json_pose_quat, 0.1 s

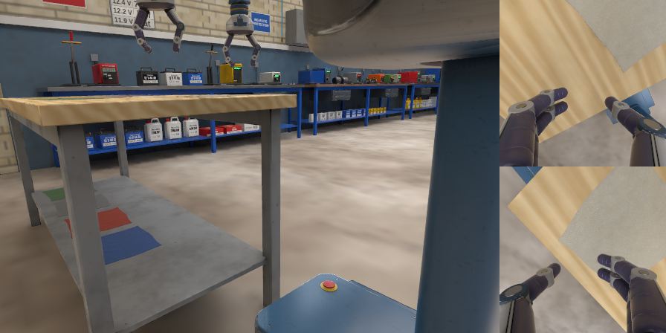R 638 -123 910, 0 -1 -100, 57 82 0, 54, tips 0 -41 146, 12 29 147, -12 29 147. L 577 196 934, 0 0 -100, -57 -82 0, 55, tips 0 42 146, 12 -30 147, -12 -30 147. Camera -228 575 819, 74 -62 -24, -65 -76 -2
{"right": {"position": [0.638, -0.123, 0.910], "rotation": [0.001, 0.301, 0.953, -0.003], "gripper": 0.054, "thumb": [0.000, -0.041, 0.146], "index": [0.012, 0.029, 0.147], "middle": [-0.012, 0.029, 0.147]}, "left": {"position": [0.577, 0.196, 0.934], "rotation": [0.000, 0.954, -0.300, -0.001], "gripper": 0.055, "thumb": [0.000, 0.042, 0.146], "index": [0.012, -0.030, 0.147], "middle": [-0.012, -0.030, 0.147]}}

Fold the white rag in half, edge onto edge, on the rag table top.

{"right": {"position": [0.647, -0.122, 0.903], "rotation": [0.001, 0.360, 0.933, 0.003], "gripper": 0.041, "thumb": [0.000, -0.029, 0.146], "index": [0.012, 0.027, 0.147], "middle": [-0.012, 0.027, 0.147]}, "left": {"position": [0.589, 0.179, 0.925], "rotation": [0.000, 0.934, -0.358, -0.001], "gripper": 0.042, "thumb": [0.000, 0.030, 0.146], "index": [0.012, -0.027, 0.147], "middle": [-0.012, -0.027, 0.147]}}
